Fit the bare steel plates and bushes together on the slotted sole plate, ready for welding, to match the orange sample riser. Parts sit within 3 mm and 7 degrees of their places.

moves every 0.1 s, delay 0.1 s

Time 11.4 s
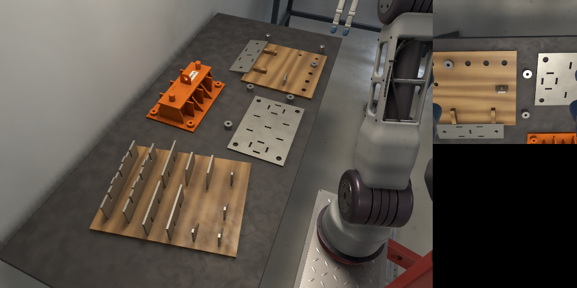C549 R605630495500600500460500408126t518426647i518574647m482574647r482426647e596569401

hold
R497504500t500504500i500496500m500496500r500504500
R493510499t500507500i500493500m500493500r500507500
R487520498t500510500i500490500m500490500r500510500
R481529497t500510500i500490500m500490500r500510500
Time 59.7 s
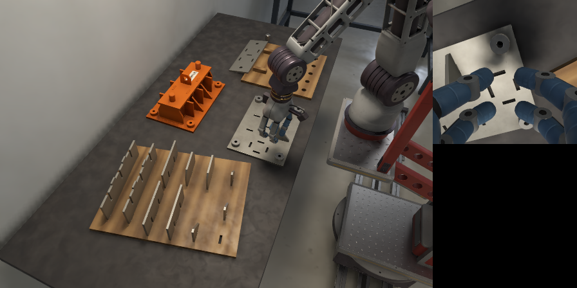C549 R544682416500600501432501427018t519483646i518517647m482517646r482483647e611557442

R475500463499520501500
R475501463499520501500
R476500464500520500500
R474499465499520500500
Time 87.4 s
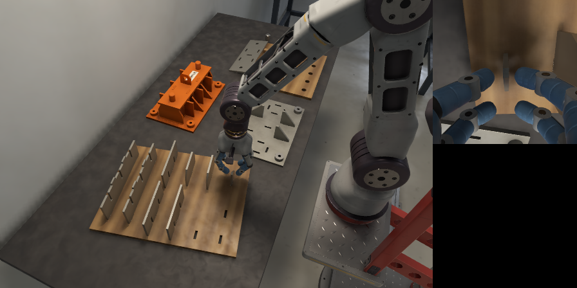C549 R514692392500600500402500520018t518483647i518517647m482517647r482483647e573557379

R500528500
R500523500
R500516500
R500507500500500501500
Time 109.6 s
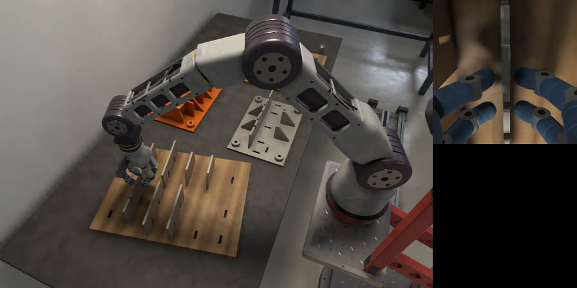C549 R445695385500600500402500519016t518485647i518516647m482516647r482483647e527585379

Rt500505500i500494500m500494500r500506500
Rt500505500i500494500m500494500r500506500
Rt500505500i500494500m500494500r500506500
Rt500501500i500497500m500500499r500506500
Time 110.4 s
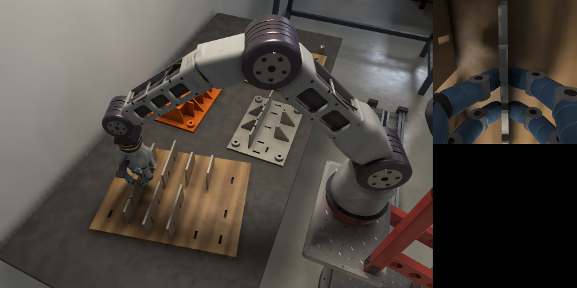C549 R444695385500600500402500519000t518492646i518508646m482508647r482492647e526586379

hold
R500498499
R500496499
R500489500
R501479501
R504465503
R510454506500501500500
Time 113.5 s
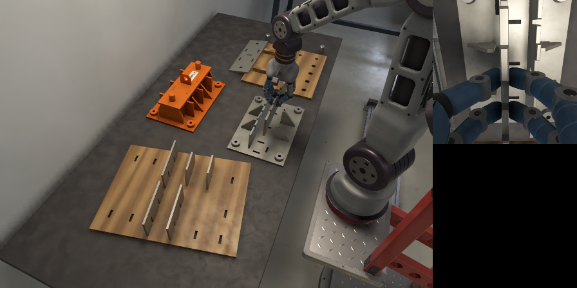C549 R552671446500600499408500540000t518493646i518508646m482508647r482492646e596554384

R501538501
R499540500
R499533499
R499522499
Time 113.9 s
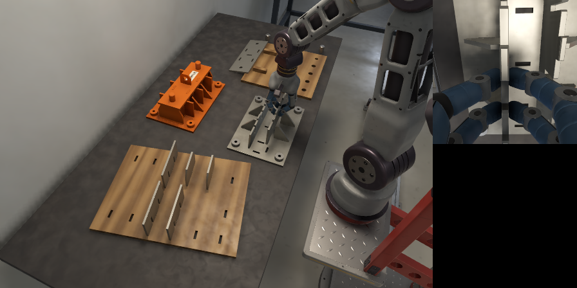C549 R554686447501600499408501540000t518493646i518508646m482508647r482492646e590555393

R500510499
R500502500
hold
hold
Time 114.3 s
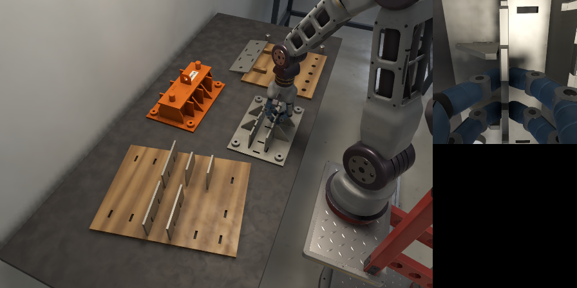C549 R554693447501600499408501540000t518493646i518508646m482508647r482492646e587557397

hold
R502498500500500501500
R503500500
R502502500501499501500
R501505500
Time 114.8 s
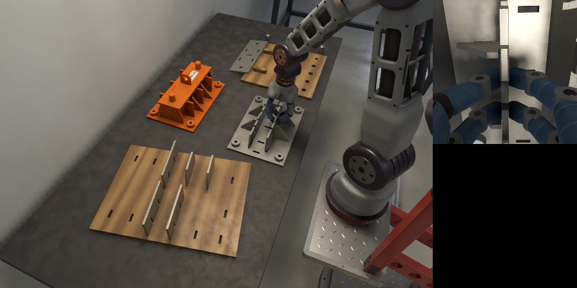C549 R555693447500600500408500540000t518493646i518508646m482508647r482492646e587557397

R500506500
R501507500
hold
hold
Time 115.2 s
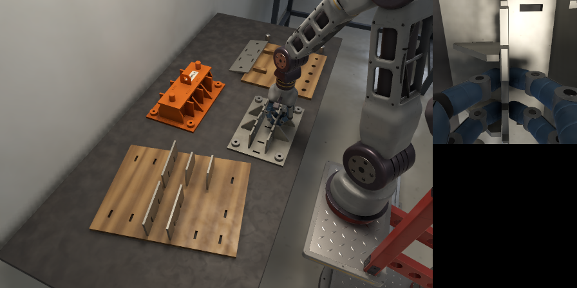C549 R555696447499600500408499539000t518493646i518508646m482508646r482492646e586558399

R500500500
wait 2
R500502500t500512494i500482491m500482491r500517491
R500501500t500501500i500499500m500499500r500501500
R500500500t500499500i500501500m500501500r500499500
hold
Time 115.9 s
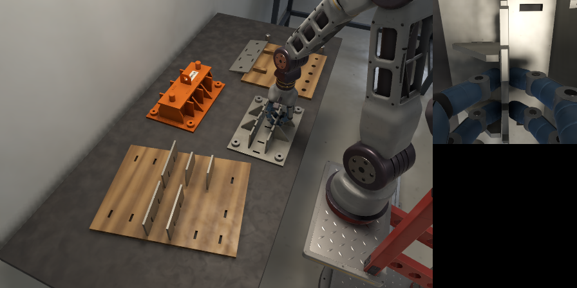C549 R555696447499600500408499539002t518491647i518510647m482509647r482491647e586558399

Rt500500499i500500499m500500499r500500499
R500498501t500499499i500500499m500500499r500500499
R500489501t500495500i500504500m500505500r500496500
R501478500t500492500i500508500m500508500r500492500
R500466498i500506500m500507500
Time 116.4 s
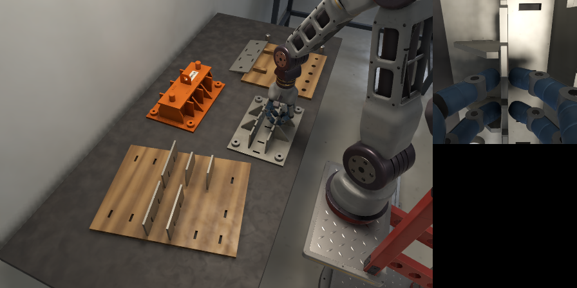C549 R555693447499600500408499539009t518487646i518512646m482512647r482488646e587557398

R498460496t500497500m500503500r500496500
R489462488r500499500
R479471478499499500500
R468480467499498500500
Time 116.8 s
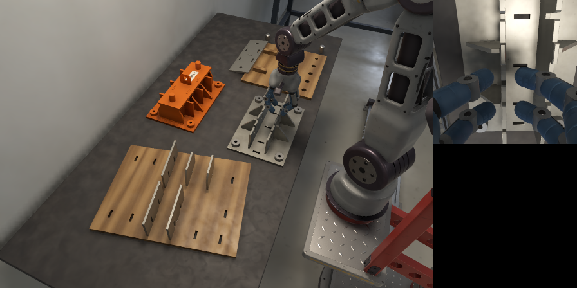C549 R552679444499600501408499539019t518483646i518517646m482517647r482483646e594554387

R463487461499497500500
R461495457500497500500
R461501457500497500500
R460502457499497500500
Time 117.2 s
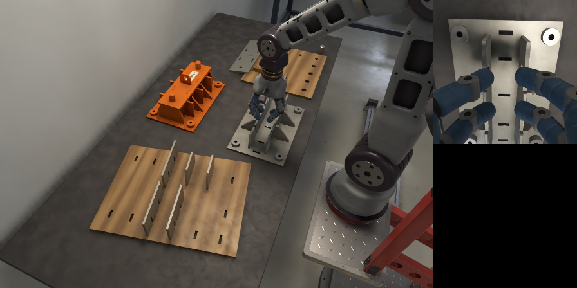C549 R538674429500600501407500536019t518483646i518517646m482517647r482483646e595553380

R459502458499497501500
R459502458499497501500
R460502458499497501500
R461503458499497500500
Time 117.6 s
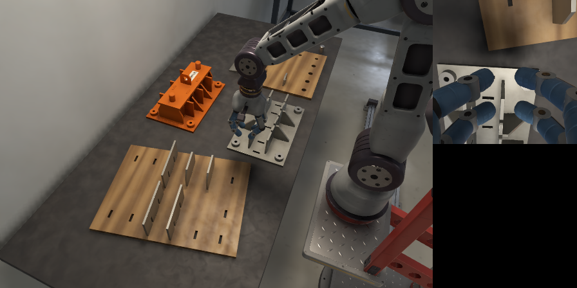C549 R522674412500600501405500532019t518483646i518517646m482517647r482483646e590554380

R461503457499497500500
R461504457499497500500
R460504458499497501500
R460504458499497501500
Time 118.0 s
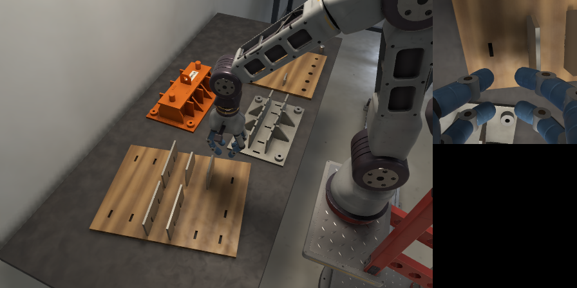C549 R506675395501600501404500528019t518483646i518517646m482517647r482483646e581555379

R460504457500497501500
R460503456500497500500
R460503456499497500500
R460505456499497501500
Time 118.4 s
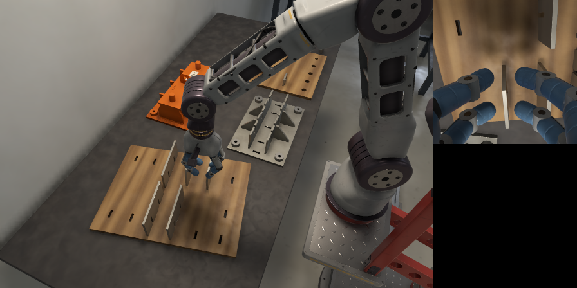C549 R490677378501600501403500524019t518483646i518517646m482517647r482483646e568559375

R461507457499497501500
R466511462
R473514471500498500500
R483517484
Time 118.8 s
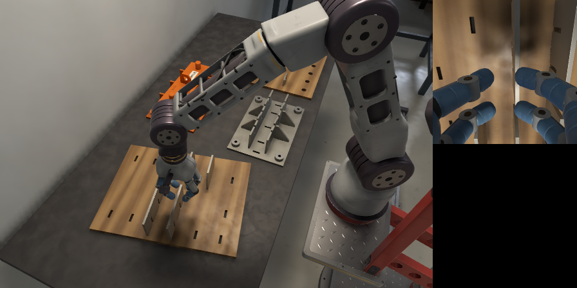C549 R476680362500600500402500521019t518483646i518517646m482517647r482483646e555564369

R492518493
R498512499
hold
hold
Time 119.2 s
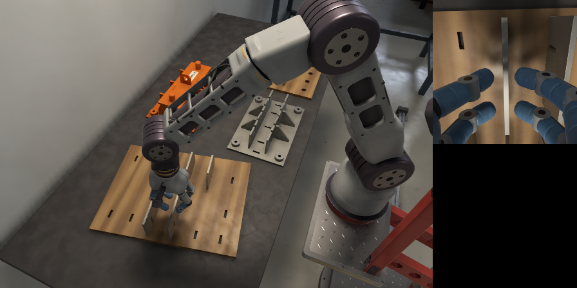C549 R472686359500600501402500520019t518483646i518517646m482517647r482483646e549568367

R500507501
R500514501
R500517501
R500513500
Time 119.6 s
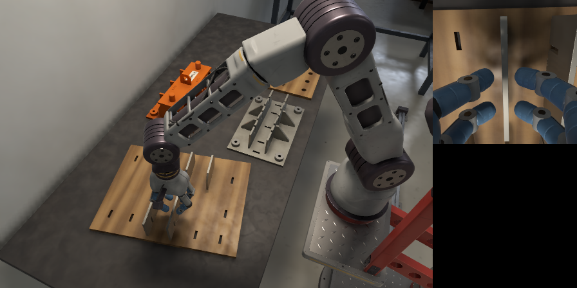C549 R472689359500600501402500520019t518483646i518517646m482517647r482483646e547569367

R500507500
hold
hold
R500501500t500501500i500499500m500498500r500501500
R500502500t500504500i500496500m500495500r500505500
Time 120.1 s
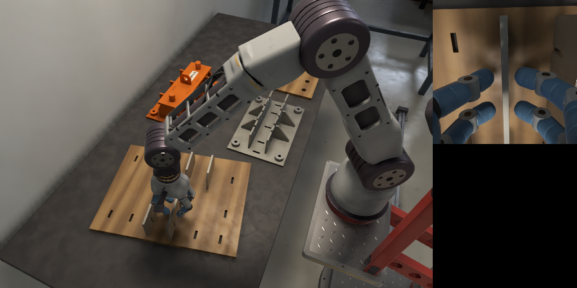C549 R472692359500600501402500520019t518483646i518517646m482517647r482483646e546570367

Rm500495500
Rt500504500i500496500m500495500r500505500
Rt500504500i500495500m500495500r500505500
Rt500504500m500495500r500505500
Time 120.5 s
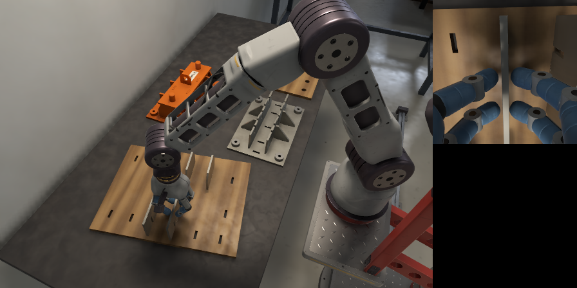C549 R472692359500600501402500520010t518487646i518513646m482511647r482488647e545570367

Rt500504500i500495500m500494500r500505500
Rt500504500i500495500m500499499r500502500
Rt500501500i500499500m500497499r500502499
Rt500508496i500487494m500485493r500514493
Rt500517491i500475486m500472485r500526486
Rt500522487i500468479m500466478r500533479
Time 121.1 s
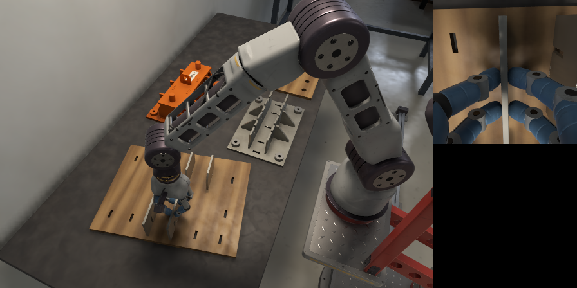C549 R472692359500600501402500520002t518491647i518509647m482509647r482491647e545570367

R500498499i500469480
R500496499m500467479r500532480
R500489499i500470481
R499480500
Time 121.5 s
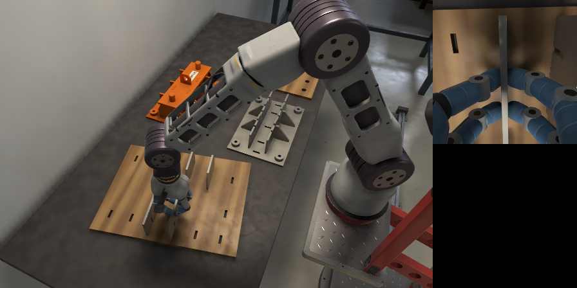C549 R472692359500600501402500520000t518492646i518508646m482508646r482492646e545570367

R499467500
R501457501499499500500
R506454506499496500500
R513458514500492500500
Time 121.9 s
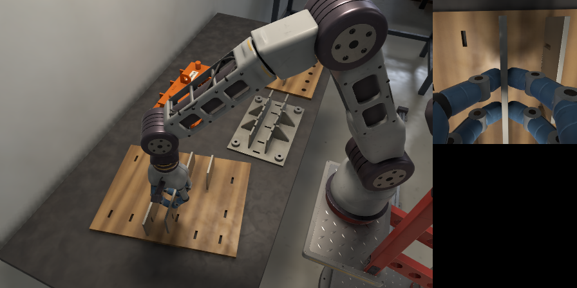C549 R472678359500600500402500519000t518492646i518508646m482508646r482492646e551567367

R523467525500487500500
R531475533500483500500
R535483538500481500500
R535488539501480499500
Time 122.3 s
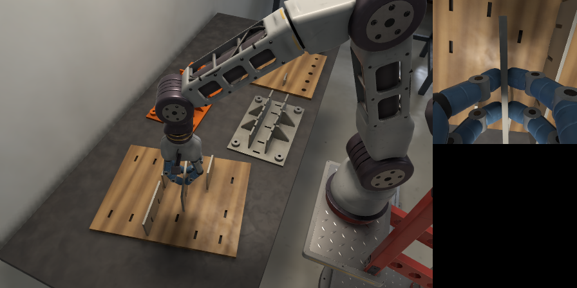C549 R482666369499600500400499500000t518492646i518508646m482508646r482492646e564560371

R536492539501480499500
R536493538500480499500
R536494537500480500500
R535494537500480500500
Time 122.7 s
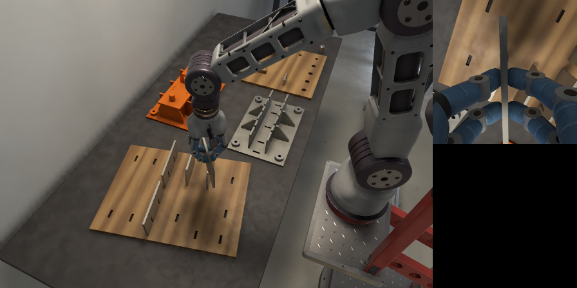C549 R497663385500600499404499472000t518492646i518508646m482508646r482492646e578556376

R535494537501480500500
R534494537501480499500
R534494538501480499500
R533494539501480499500
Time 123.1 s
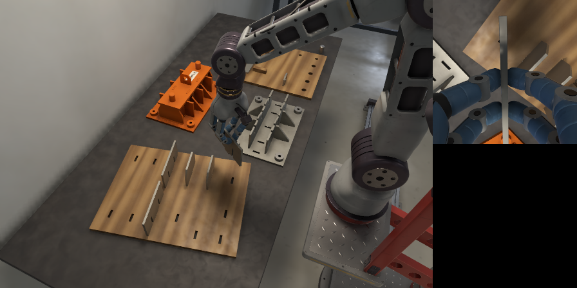C549 R510662399500600500415499447000t518492646i518508646m482508646r482492646e589554377

R534494539500480500500
R534495539500480500500
R535497539501480500500
R535501538501479499500
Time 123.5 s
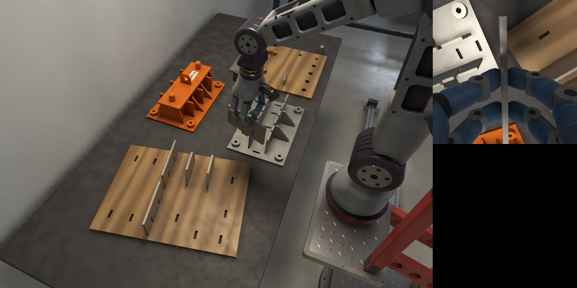C549 R524660415499600499433499426000t518492646i518508646m482508646r482492646e597553376

R535507536501480499500
R532513534501482499500
R524520525501486499500
R514525517501491499500
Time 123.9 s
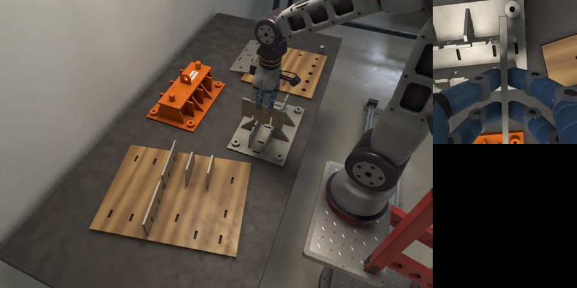C549 R537664429499600499455499411000t518492646i518508646m482508646r482492646e600553376

R505525507
R501519503501499500500
R499511500
R500503500
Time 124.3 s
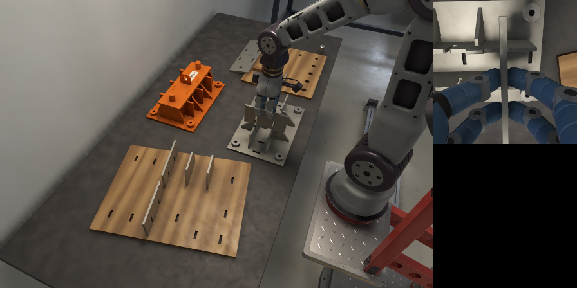C549 R540673432500600500460500408000t518492646i518508646m482508646r482492646e595553380

hold
hold
hold
R499500500499500501500
R498503501
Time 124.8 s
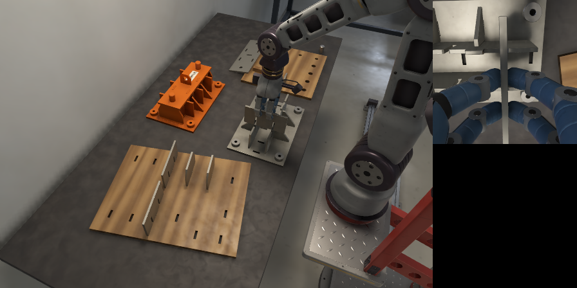C549 R540674432500600500460500408000t518492646i518508646m482508646r482492646e595553381

R498505501499499501500
R499508500
R500513500
R500519500
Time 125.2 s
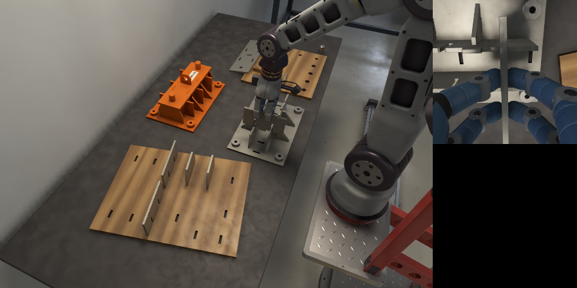C549 R539676432499600499461499408000t518492646i518508646m482508646r482492646e593554382

R500524500
R499526500
R500523500
R500519500
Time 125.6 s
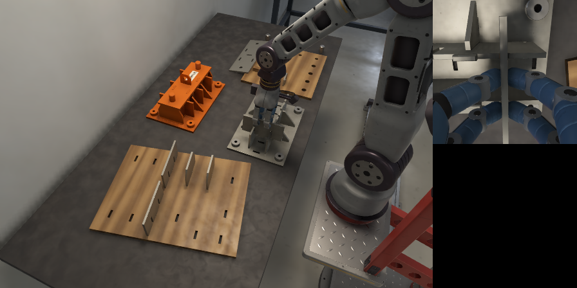C549 R539685432499600499461499408000t518492646i518508646m482507646r482492646e588555387

R501516500
R500513500
R500507500
R500502500
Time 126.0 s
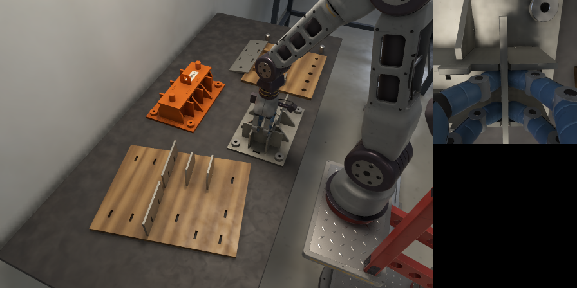C549 R539693432499600499461499408000t518492646i518508646m482508646r482492646e583556392

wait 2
Rt500511495i500483492m500482492r500517492
Rt500500501i500499500m500499500r500501500
Rt500499500i500501500m500501500r500499500
hold
R499501499t500500499i500500499m500500499r500500499
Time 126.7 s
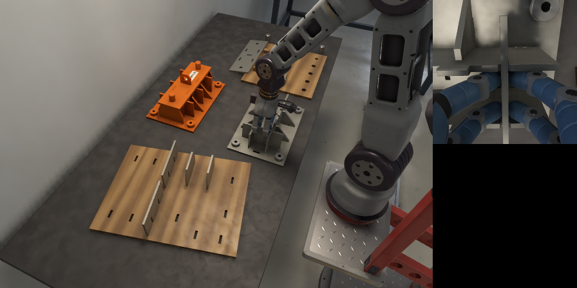C549 R539693432499600499461499408004t518491646i518510646m482510647r482490647e583556392

R500498499t500499499i500500499m500500499r500499499
R500489500t500495500i500504500m500504500r500495500
R499478500t500492500i500506500m500507500r500493500
R495469498500502500500t500494500r500492500
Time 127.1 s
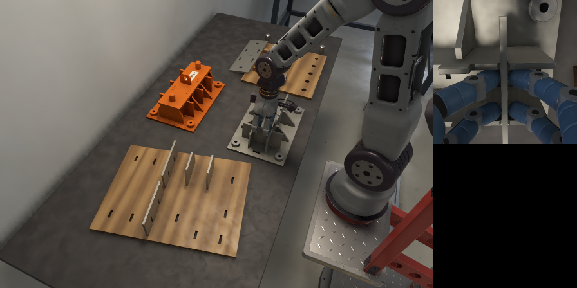C549 R539690432499600499461499408009t518487646i518512646m482512647r482487646e584556391

R491467494500504500500t500498500r500496500
R480471485500509500500t500500501i500502501r500499501
R470478475500514500500
R462487468500518500500r500501500
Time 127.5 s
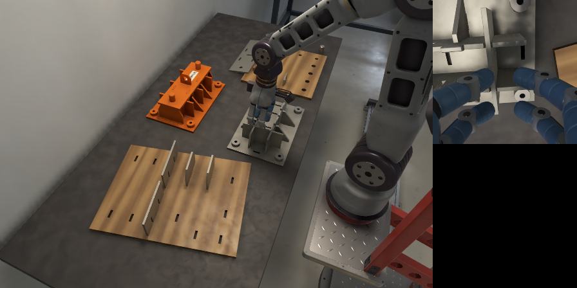C549 R534678428499600500453499412018t518483646i518516646m482517647r482482647e590554384

R460493466499519500500
R458498465499520500500
R458500463499520500500
R457502463499520500500
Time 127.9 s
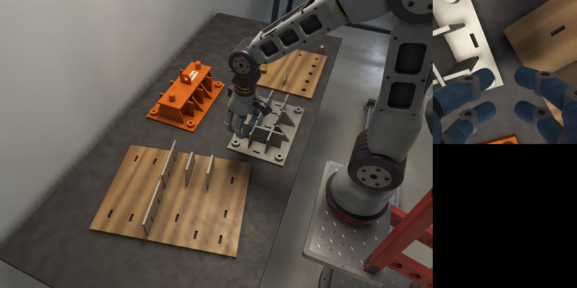C549 R518676414499600500431500427018t518483647i518517647m482517647r482483646e586555382

R456503464499520500500
R457503464499520501500
R458503463500520501500
R459502464500520500500
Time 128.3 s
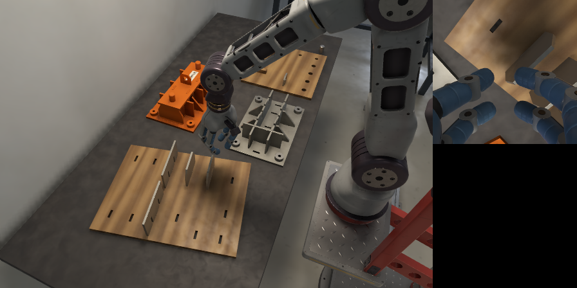C549 R500676400499600500414499449018t518483647i518517647m482517647r482483646e575557381

R458502464499520500500
R459502464499520501500
R459502463499520501500
R458502464500520500500
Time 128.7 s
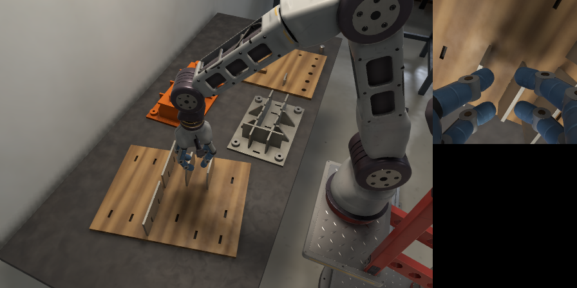C549 R484677385500600500403500474018t518483647i518517647m482517647r482483646e563561378

R458502465500520500500
R458505464499520500500
R459507465499520501500
R463510469499517501500
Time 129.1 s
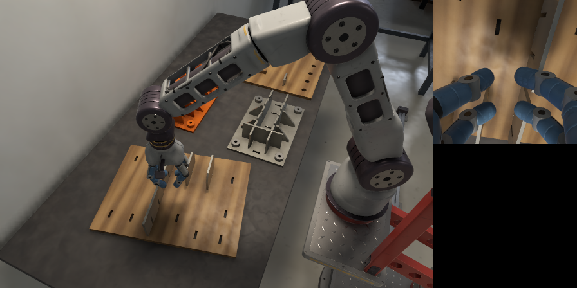C549 R467678371500600500400500502018t518483647i518517647m482517647r482483646e550567373

R470511475500514501500
R481515484500509500500
R491516492
R498511498
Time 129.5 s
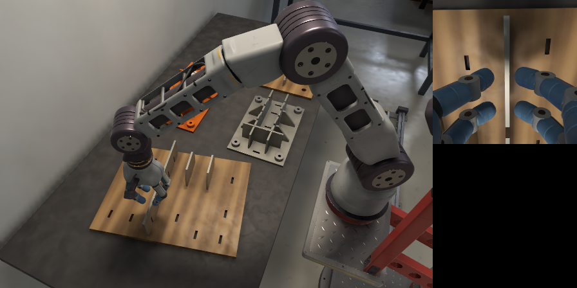C549 R457684362501600500402500519018t518483647i518517647m482517647r482483646e539574368

hold
hold
hold
R500508501
R499514502
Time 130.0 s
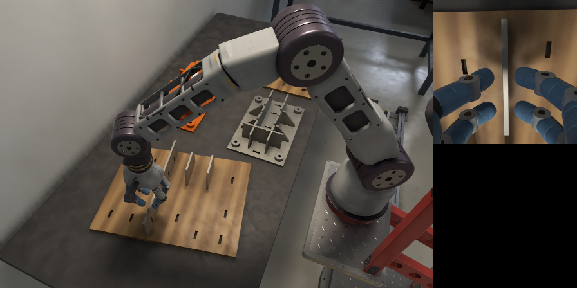C549 R456685362500600500402500519018t518483647i518517647m482517647r482483646e538575368

R499517501
R499513500
R500508500
hold
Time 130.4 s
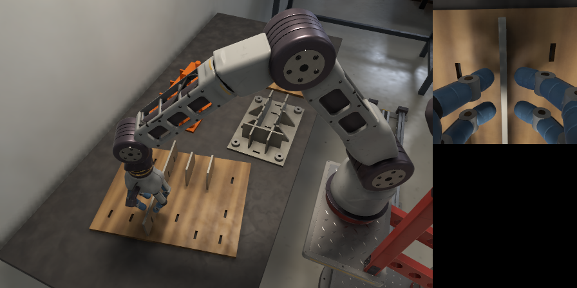C549 R456692362500600500402500519018t518483647i518517647m482517647r482483646e535577368

R500500500
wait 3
Rt500502500i500498500m500498500r500501500
R500501500t500506500i500494500m500495500r500505500
hold
Rt500506500i500494500m500495500r500505500
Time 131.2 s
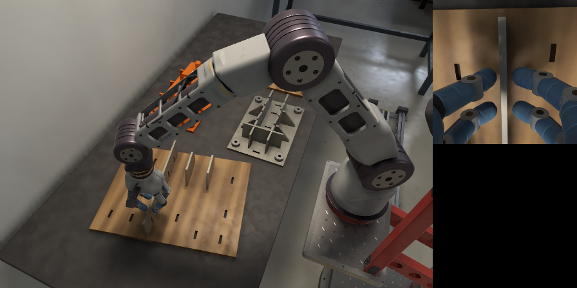C549 R456692362500600500402500519011t518487647i518514647m482514647r482485646e535578368

Rt500506500i500494500m500495500r500505500
Rt500506500i500494500m500495500r500505500
Rt500501499i500499499m500495500r500505500
Rt500503499i500497499m500498500r500501500
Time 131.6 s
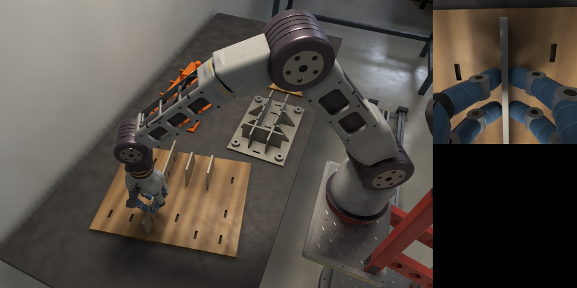C549 R456692362500600500402500519003t518491648i518510648m482510647r482490647e535578368

Rt500512495i500484493m500486494r500512494
Rt500520490i500472485m500475485r500524486
Rt500525485i500465478m500467478r500532479
Rr500531480
R500499500r500530481
R500496500
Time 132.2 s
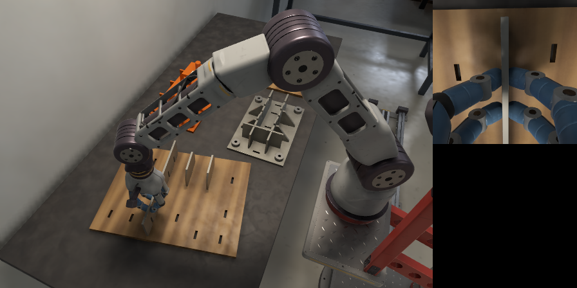C549 R456692362500600500402500519000t518493647i518508647m482508646r482492646e535578368

R500489500m500469480
R500479500
R500465501
R501453501
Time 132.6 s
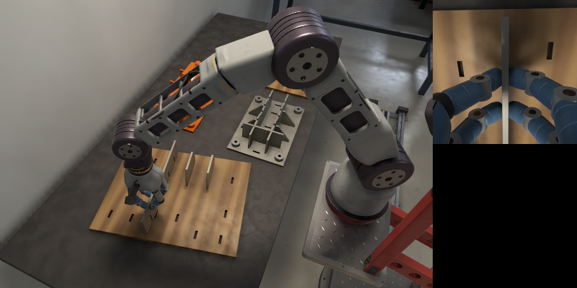C549 R456687362500600500402500519000t518493647i518508647m482508646r482492646e536577368

R504450505500499500500
R510456509500497500500
R520467521500492500500
R530474531500488500500
